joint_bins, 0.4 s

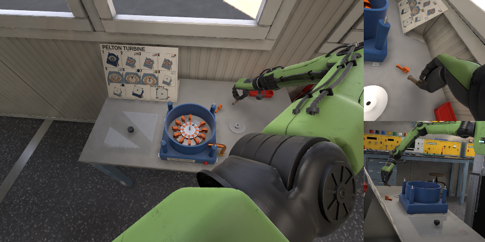R joints -52 91 74 15 80, 362 -613 118, 2 -13 -99, 99 14 0, 6, tips 15 37 124, 24 58 125, 6 58 125, -10 42 56. Torso joints 737. Base. Head -37 57. Camera 105 -43 739, 43 -33 -84, -61 -80 0

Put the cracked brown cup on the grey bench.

128 128 128 128 128 0 128 128 128 128 128 128 128 128 128 128 128 128 96 128 128 128 128 128
